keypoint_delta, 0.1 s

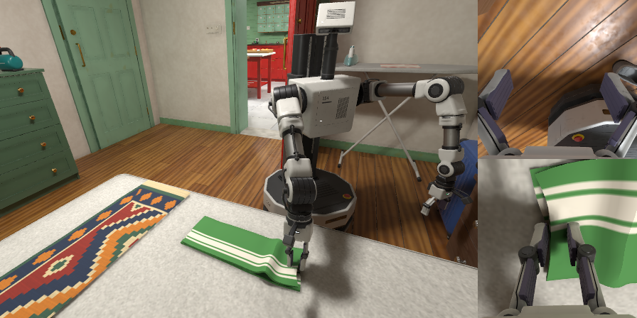R 147 581 494, -2 98 -22, -90 7 42, 22. L 836 715 865, 0 100 0, -94 0 -33, 96. Camera 1122, -1 45 89, 100 3 0

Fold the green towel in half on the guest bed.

R484504509523492491532501485 L500500500500501499500500500
